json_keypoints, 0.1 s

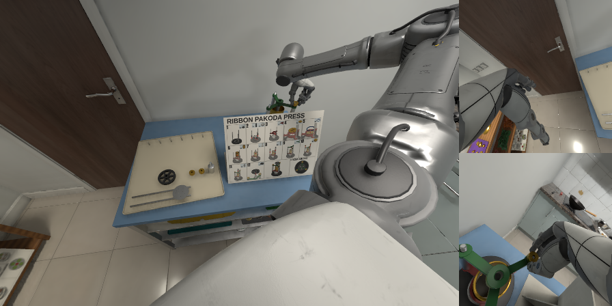R 474 -689 224, 1 1 -100, -36 -93 -1, 19, tips 16 33 134, 26 70 135, 7 68 134, -11 46 60. L 583 313 465, 0 0 -100, -100 0 0, 104, tips 9 10 133, 25 -112 135, 7 -113 135, -11 -113 131. Base. Head -35 50. Camera 117 -45 641, 52 -37 -77, -57 -82 0
{"right": {"points": [473.1, -690.6, 343.5, 481.4, -670.9, 223.8, 467.1, -707.5, 223.3], "thumb": [15.7, 33.1, 134.3], "index": [25.7, 69.6, 135.2], "middle": [6.9, 67.6, 134.2], "ring": [-10.9, 46.4, 60.1]}, "left": {"points": [583.2, 312.9, 584.8, 521.1, 313.0, 464.9, 644.8, 313.1, 464.6], "thumb": [8.8, 9.9, 133.1], "index": [24.9, -112.5, 134.8], "middle": [6.5, -112.6, 135.3], "ring": [-11.3, -113.2, 131.3]}, "base": [0.0, 0.0, 0.000], "head": [-0.611, 0.879]}

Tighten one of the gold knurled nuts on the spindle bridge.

{"right": {"points": [475.9, -690.5, 344.1, 484.9, -682.2, 224.1, 465.9, -698.2, 224.2], "thumb": [16.2, 42.0, 131.7], "index": [24.9, 64.6, 133.3], "middle": [6.7, 64.3, 133.0], "ring": [-10.9, 46.2, 60.4]}, "left": {"points": [583.3, 313.0, 584.9, 521.0, 313.0, 465.2, 644.7, 313.1, 464.7]}, "base": [0.1, 0.0, 0.000], "head": [-0.609, 0.879]}
